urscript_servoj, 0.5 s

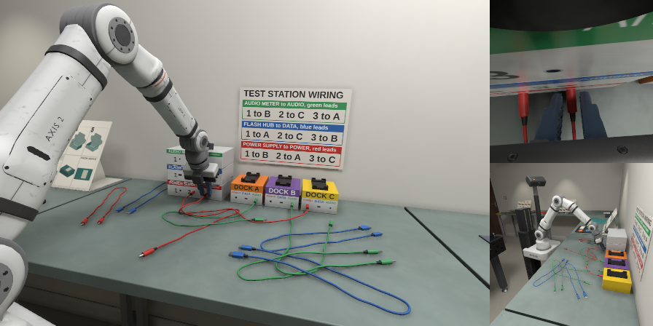R joints -3 31 100 8 23 -13, 700 51 36, 44 8 -89, 18 -98 0, 18. Torso joints 400. Base. Camera -42 -416 324, 90 39 -20, 40 -92 4
servoj([-0.0609, 0.5328, 1.7399, 0.1353, 0.4088, -0.2321])
rq_move(212)
set_torso([0.400])
set_base([0.000, 0.000, 0.0000])

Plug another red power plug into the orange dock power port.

servoj([-0.0580, 0.5037, 1.7591, 0.1466, 0.4203, -0.2521])
rq_move(207)
